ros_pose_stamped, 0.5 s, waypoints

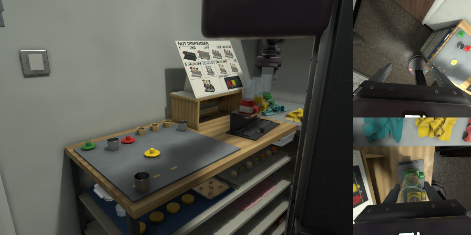R 15 -779 226, 0 0 -100, -91 41 0, 65. L 519 201 458, 0 0 -100, 0 -100 0, 110. Base. Camera 27 487 411, 33 -90 -30, -94 -34 -1
right_pose: {position: {x: 0.0153, y: -0.7790, z: 0.2257}, orientation: {x: -0.544, y: 0.839, z: 0.001, w: 0.001}}
right_gripper: {position: 0.0647}
left_pose: {position: {x: 0.5193, y: 0.2010, z: 0.4581}, orientation: {x: -1.000, y: 0.000, z: 0.000, w: 0.001}}
left_gripper: {position: 0.1100}
base: {forward: 0.0000, left: 0.0000, turn_left: 0.000}

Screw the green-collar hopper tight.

right_pose: {position: {x: 0.0163, y: -0.7785, z: 0.2267}, orientation: {x: -0.881, y: 0.474, z: 0.000, w: 0.000}}
left_pose: {position: {x: 0.5195, y: 0.2017, z: 0.4578}, orientation: {x: -1.000, y: 0.000, z: 0.000, w: 0.000}}
base: {forward: 0.0001, left: 0.0001, turn_left: 0.001}
